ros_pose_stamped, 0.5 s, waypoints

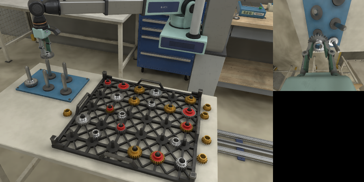R 690 587 184, 0 0 -100, 0 100 0, 33. Base. Camera -51 1482 736, 20 -77 -60, -96 -28 4
pose: {position: {x: 0.6895, y: 0.5867, z: 0.1844}, orientation: {x: 0.000, y: -1.000, z: -0.001, w: 0.001}}
gripper: {position: 0.0335}
base: {forward: 0.0000, left: 0.0000, turn_left: 0.000}

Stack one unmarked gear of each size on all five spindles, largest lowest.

pose: {position: {x: 0.7058, y: 0.5794, z: 0.1172}, orientation: {x: 0.000, y: -1.000, z: 0.000, w: 0.000}}
gripper: {position: 0.0164}
base: {forward: -0.0002, left: 0.0000, turn_left: 0.000}
